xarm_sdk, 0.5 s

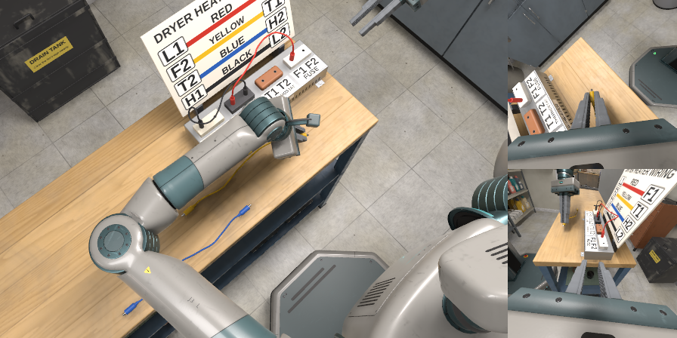R 589 -461 108, 15 83 -53, 98 -18 0, 28. L 486 -146 61, -5 -47 -88, -82 52 -23, 11. Base. Camera 248 229 1008, 25 -23 -94, -68 -73 0
right.set_servo_cartesian([589.3, -460.7, 107.6, -179.9, -58.0, 79.5])
right.set_gripper_position(184)
left.set_servo_cartesian([486.3, -146.2, 61.3, -165.5, -24.6, -128.5])
left.set_gripper_position(70)
base.move(0.0, 0.0, 0.0)

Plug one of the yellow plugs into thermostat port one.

right.set_servo_cartesian([589.2, -460.7, 107.8, -179.8, -58.0, 79.4])
left.set_servo_cartesian([510.2, -219.3, 69.5, -161.7, -6.1, -142.7])
left.set_gripper_position(0)
base.move(-0.1, -0.3, 0.0)
